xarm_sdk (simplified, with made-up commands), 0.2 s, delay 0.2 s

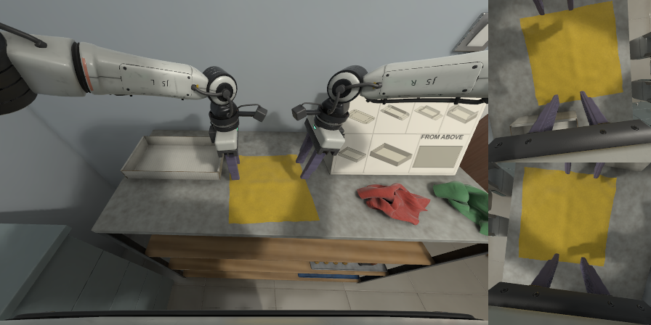R 487 -186 946, -2 10 -100, 100 0 -2, 54. L 485 27 945, -1 -10 -100, -100 -1 1, 54. Base. Head 0 49. Camera 149 0 1354, 66 0 -75, 0 -100 0
right.set_servo_cartesian([487.4, -185.8, 946.3, -178.7, -5.5, 90.1])
right.set_gripper_position(358)
left.set_servo_cartesian([485.0, 26.9, 944.8, 179.2, -5.5, -89.3])
left.set_gripper_position(357)
base.move(0.0, 0.0, 0.0)
head.move(0.0, 48.6)

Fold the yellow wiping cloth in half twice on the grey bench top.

right.set_servo_cartesian([465.4, -183.7, 924.1, -179.8, -4.9, 91.6])
right.set_gripper_position(384)
left.set_servo_cartesian([459.3, 25.3, 923.6, 179.7, -5.0, -88.4])
left.set_gripper_position(383)
base.move(-0.1, 0.0, 0.0)
head.move(0.2, 48.5)
